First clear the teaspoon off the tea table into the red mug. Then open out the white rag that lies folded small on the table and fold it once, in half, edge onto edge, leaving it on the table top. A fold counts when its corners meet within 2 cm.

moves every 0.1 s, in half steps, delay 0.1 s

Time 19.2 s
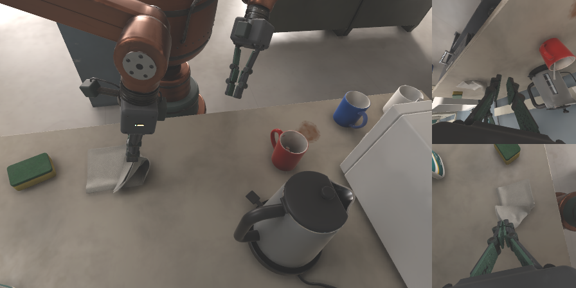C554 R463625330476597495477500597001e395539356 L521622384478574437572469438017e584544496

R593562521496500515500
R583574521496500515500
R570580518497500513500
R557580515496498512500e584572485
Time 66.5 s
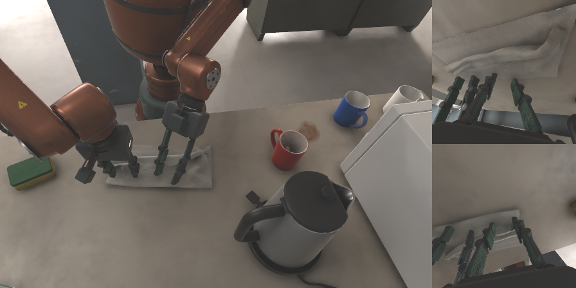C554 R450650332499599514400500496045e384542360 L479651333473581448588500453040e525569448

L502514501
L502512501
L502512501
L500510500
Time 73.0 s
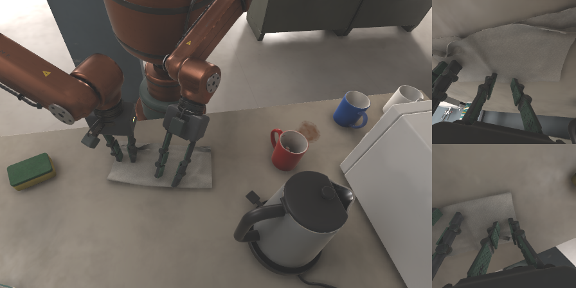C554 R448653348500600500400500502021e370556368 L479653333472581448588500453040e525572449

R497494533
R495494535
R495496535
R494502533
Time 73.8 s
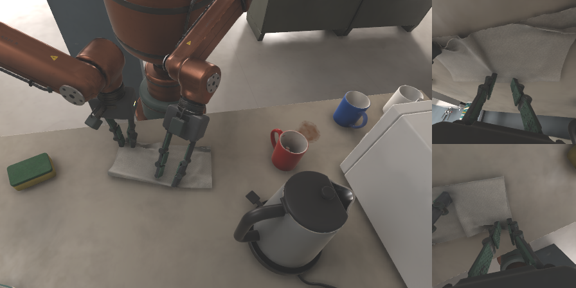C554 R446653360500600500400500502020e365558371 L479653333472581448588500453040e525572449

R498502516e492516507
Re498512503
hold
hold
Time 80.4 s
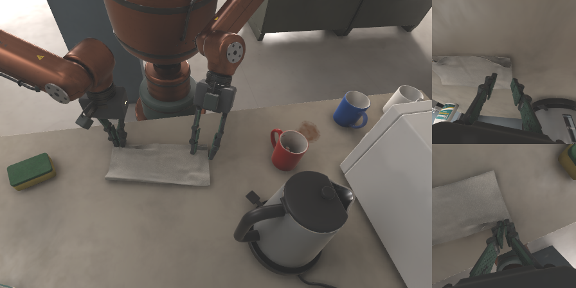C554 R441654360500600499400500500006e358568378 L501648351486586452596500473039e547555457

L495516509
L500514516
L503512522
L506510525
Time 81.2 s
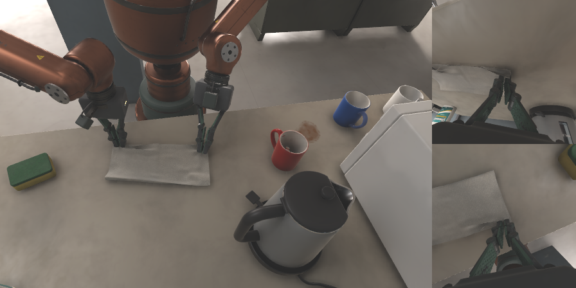C554 R441654360500600499400500500006e358568379 L501652357487586451597500475004e551556459

L501508511
L502508504
L500508503
hold
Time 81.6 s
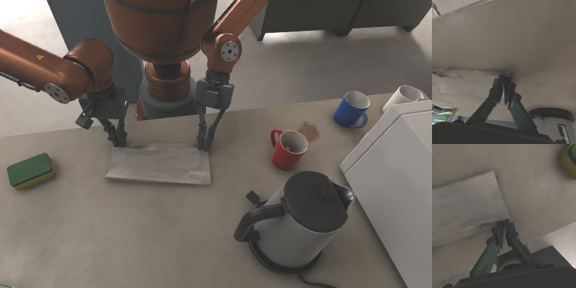C554 R441654360500600499400500500006e358568379 L502653360487586451597500475004e553556460

hold
R497484500 L500484503
R496460499 L502460507
R489434488e485510519 L509432517
R477420477e479520527 L518418535
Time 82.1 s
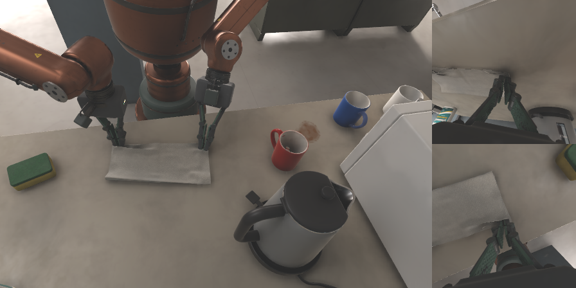C554 R440652359500600500400500500006e357567379 L502651360487586451597500475004e554554461

R467414468 L527412550
R460412460e488500516 L531410558e543418549
R458410456e485488519 L534412560e542416557
R458412459 L532414559
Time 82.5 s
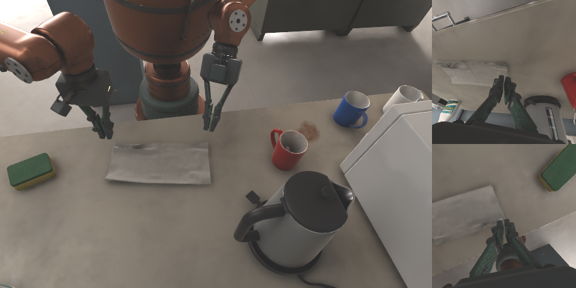C554 R434635353500600500400500500006e353569385 L507634369488586451597500476004e562538470

R471438472 L522440540
hold
R498494496 L501496506
L500500500
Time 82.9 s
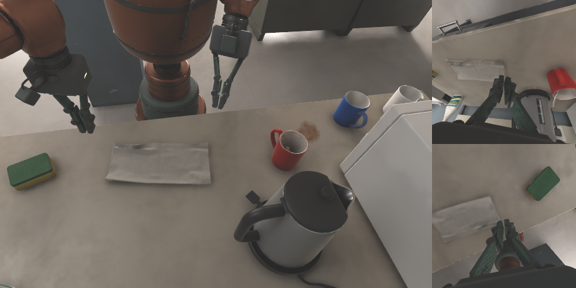C554 R429625349500600500400500500006e352568387 L510624375487586451597500475004e566532475

hold
hold
hold
R522518502500498500500 L468522482500498500500
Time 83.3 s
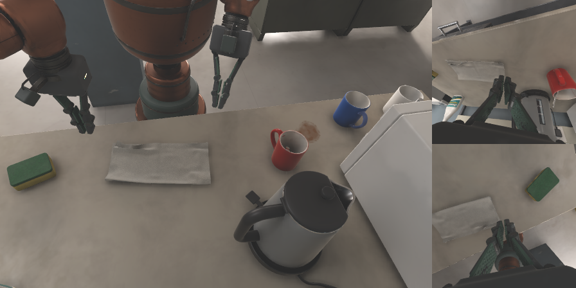C554 R429625349500600500400500500006e352568386 L510624375487586451597500475004e566532475

R543538507 L437544467497496500500
R559552509500496500500 L410560456497494500500
R562556509 L409562453497492500500e437562432
R564554510e542484451 L407560454496494502500e430562437
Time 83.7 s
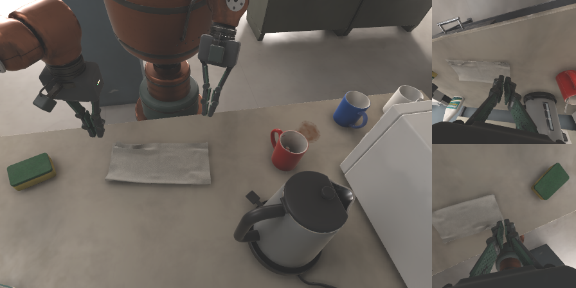C554 R436631349499600500400499499006e355567382 L501631371488586451597500477004e560538468

R562554512500498497500e543476452 L410560456496494502500
R559552509500496497500e545474454 L416560458494494501500
R552552508e544478458 L426560464
R543550507e539486464 L442560474
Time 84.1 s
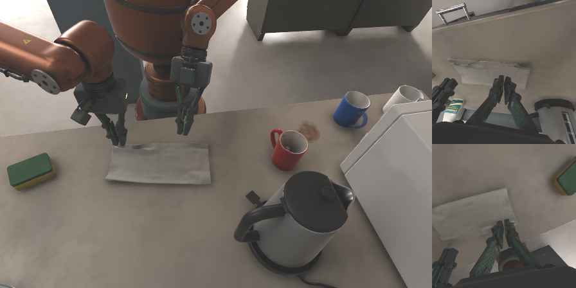C554 R448642351499600500400499497006e366562370 L483643361490585449598500481004e544552455

R533546506 L459552480
R522530505 L476534488
hold
hold
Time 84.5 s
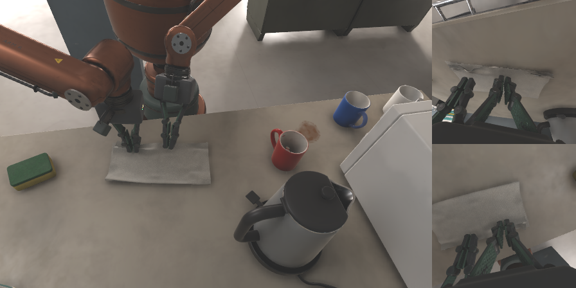C554 R453649352499600500400499497006e371560366 L476651358490585448598500482004e538558452

L500500503
hold
hold
hold
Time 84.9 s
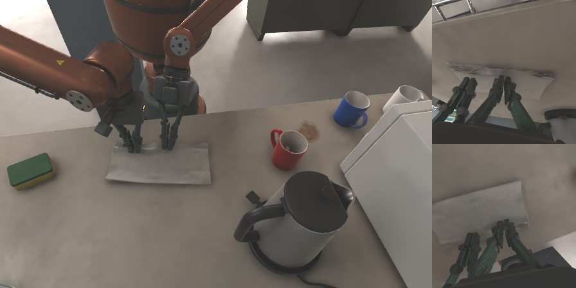C554 R453649352500600500400500497006e371560366 L476652358490585448598500482004e538558452

L500502500
L500506500
L500512500
L500514503
L500514503
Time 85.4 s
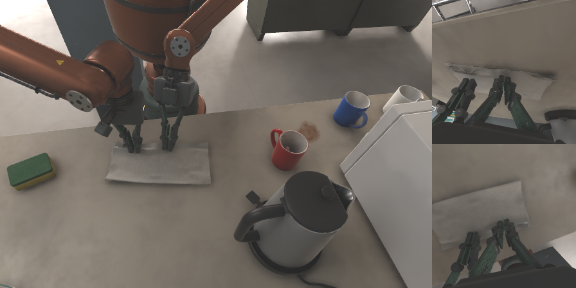C554 R453649352500600500400500497006e371560366 L476653358490585448598500482004e538560452

L502510501
L500500500
hold
L500500500
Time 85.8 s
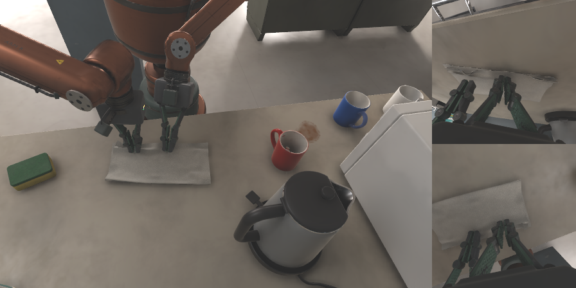C554 R453649352500600500400500497006e371560366 L476654358490584447598500482004e538561452

hold
hold
hold
R502508501 L502504501
R500516503 L500508503
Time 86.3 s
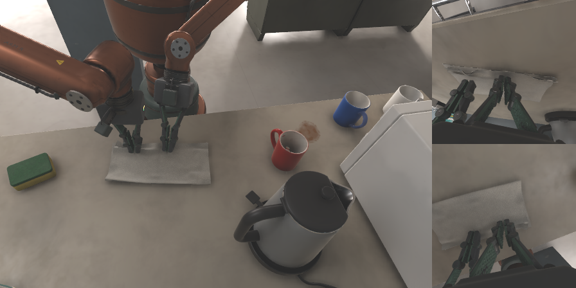C554 R453649352500600500400500497006e371560366 L476654358490585448598500482004e538560452

R501516511
R498512522
R496508527
R490508528
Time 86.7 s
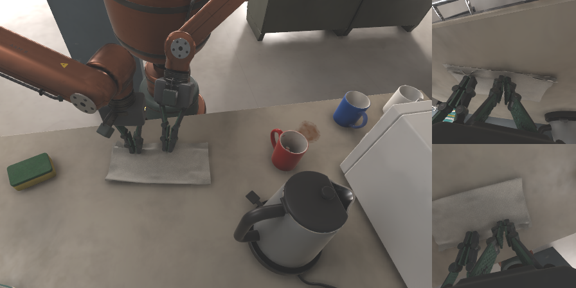C554 R453652354500600500400500497006e371561366 L476654358490584447598500482004e538561452

R490510522
R488510516
R481508511
R471504508
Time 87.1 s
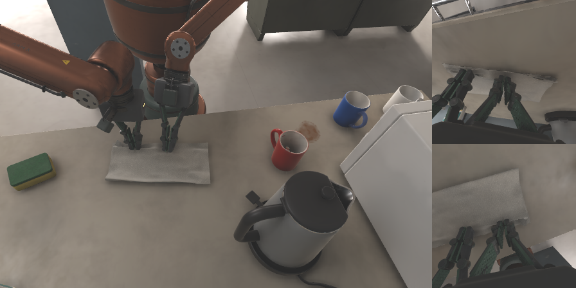C554 R452653358500600500400500497006e369562368 L476654358490584447598500482004e538561452

R465502505
R462502503
R463502501
R465502503
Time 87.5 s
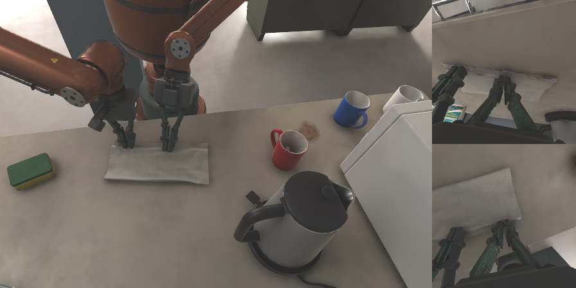C554 R446654359501600500400501497006e363564373 L476654358490584447598500482004e538561452

R465502503
R468502502 L502508501
R479504501
R489508501
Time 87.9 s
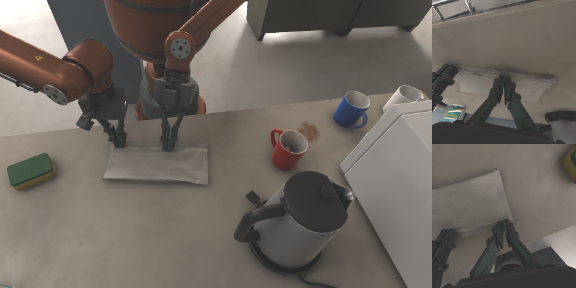C554 R439654359501600500400501497005e357566379 L476654358490584447598501482004e538561452

R497508500
hold
hold
R497490500 L502492501
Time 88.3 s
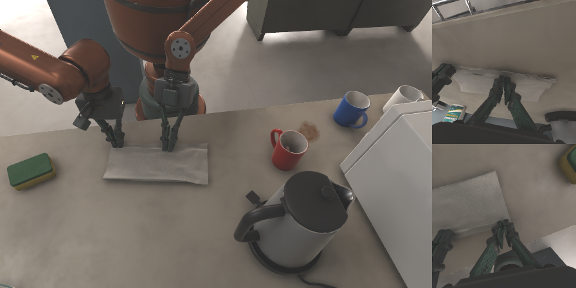C554 R439654359501600499400501497005e357566380 L476654358490584447598501482004e538561452

R500474500e498508503 L502476501
R509458495e500516500 L503458505
R523448487e511510486 L507446513
R537442476 L515442522
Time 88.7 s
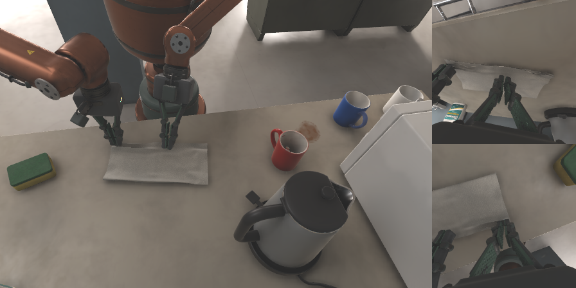C554 R440648358500600500400500497006e357568380 L477648359490585448598500482004e540556453

R548444469 L519442528
R537460476 L515460522
hold
hold
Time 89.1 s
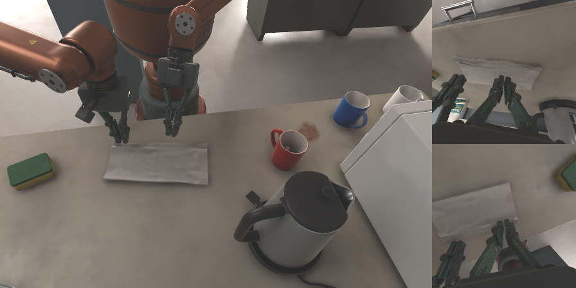C554 R447641354500600500400500497006e362565374 L479640362490585448598500482004e544551455

hold
R500500500
hold
hold
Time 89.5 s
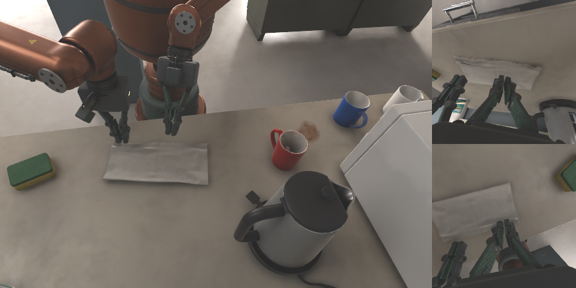C554 R447641354500600500400500497006e362565374 L479640362490585448598500482004e545550456

R479472478500500500540 L524480522500500500540
R458446453500500500540 L546458542500500500540e551458533
R443426437500500500540 L563442558500500500540e570442551
R440422437500500500540 L564440564500500500540e568440556
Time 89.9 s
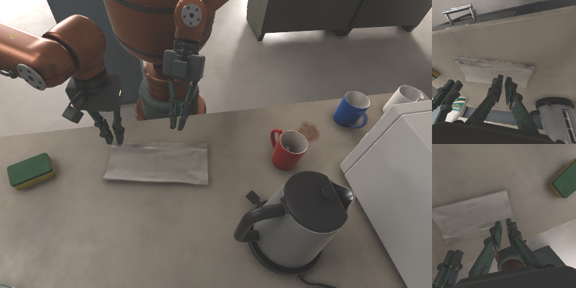C554 R442635348501600500400501497018e360566376 L484636366490585448598500482013e549547458

R440422434499500502538 L564440564500500500540
R441424433 L564442561502500501535
R441422433 L564442561
R445426438 L565440562
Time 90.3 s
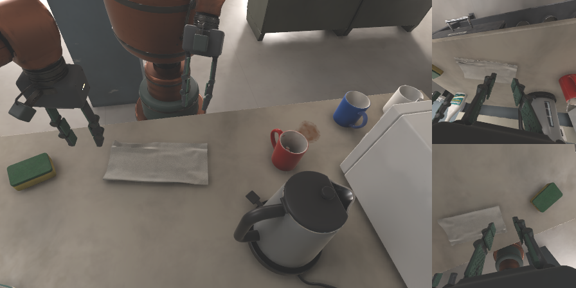C554 R430619335501600500400501497058e357565380 L497624379490584447598500482052e564535472

R461448459 L565440562e547438576
R481474479 L561444559501500498500
L542462541
hold
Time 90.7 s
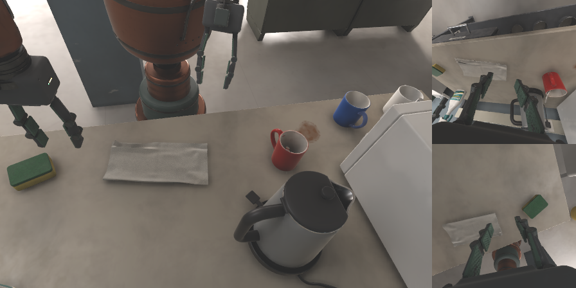C554 R425613329501600500400501497061e357564380 L507615388490584447598500482060e570528482

hold
hold
hold
hold
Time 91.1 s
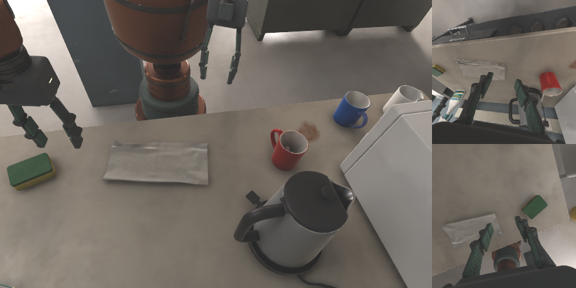C554 R425613329500600500400500497061e357564380 L508614390490585448598500482060e572525485

hold
hold
hold
hold
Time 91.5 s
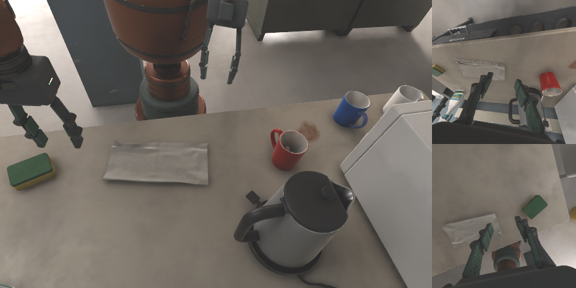C554 R425613329500600500400500497061e357564380 L508614390491585448598500482060e572525485

hold
hold
hold
hold
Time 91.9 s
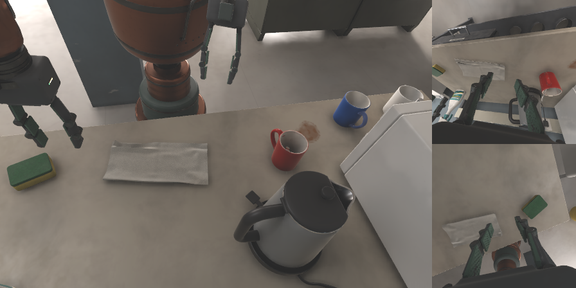C554 R425613329500600500400500497061e357564380 L508614390491585448598500482060e572525485

done
